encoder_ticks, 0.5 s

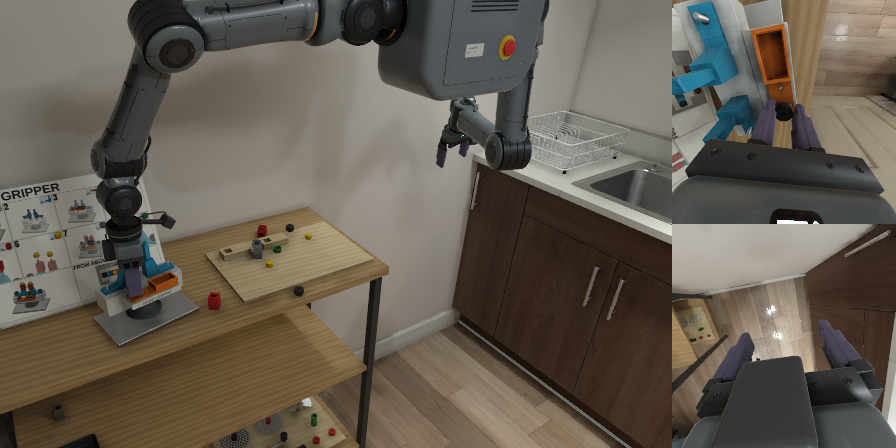R joints -14 -4 24 113 19 -80 -43, 350 -446 165, 24 -21 -95, -3 -98 21, 94. L joints 7 90 -67 81 -30 7 167, 191 668 126, 0 0 -100, -99 16 0, 26. Torso joints 776. Base. Camera -788 855 775, 72 -52 -47, -57 -82 4
1885,2002,2319,3331,2264,1137,1560,94,2130,3071,1283,2975,1702,2131,3944,26,776,0,0,2048

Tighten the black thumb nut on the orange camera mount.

1885,2002,2319,3331,2264,1137,1560,94,2128,3071,1285,2975,1702,2131,3822,18,776,0,0,2048
